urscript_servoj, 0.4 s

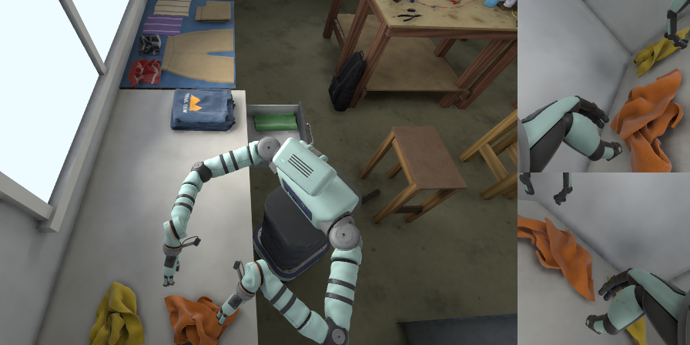R joints 85 39 -48 77 85 -68 28, 688 -36 883, 12 11 -99, 73 66 16, 36, tips 13 15 104, 18 64 105, 3 64 105. L joints 84 62 -57 121 75 -118 126, 592 180 912, 27 8 -96, -92 -26 -28, 36, tips 13 -15 105, 18 -63 105, 3 -64 105. Torso joints 132. Base. Camera 589 262 1932, -35 -41 -85, -82 57 6
servoj([1.4889, 0.6869, -0.8427, 1.3498, 1.4838, -1.1926, 0.4911]) # right
rq_move(141) # right
set_thumb([0.013, 0.015, 0.104]) # right
set_index([0.018, 0.064, 0.105]) # right
set_middle([0.003, 0.064, 0.105]) # right
servoj([1.4685, 1.0777, -0.9958, 2.1092, 1.3170, -2.0619, 2.2008]) # left
rq_move(142) # left
set_thumb([0.013, -0.015, 0.105]) # left
set_index([0.018, -0.063, 0.105]) # left
set_middle([0.003, -0.064, 0.105]) # left
set_torso([0.132])
set_base([0.000, 0.000, 0.0000])

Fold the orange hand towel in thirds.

servoj([1.5541, 0.5091, -0.8036, 1.0070, 1.6108, -1.1375, 0.0964]) # right
rq_move(142) # right
set_middle([0.003, 0.063, 0.105]) # right
servoj([1.4774, 1.0096, -1.0323, 2.0654, 1.2840, -2.1291, 2.2885]) # left
set_index([0.018, -0.062, 0.105]) # left
set_middle([0.003, -0.063, 0.105]) # left
set_base([0.000, 0.000, 0.0005])
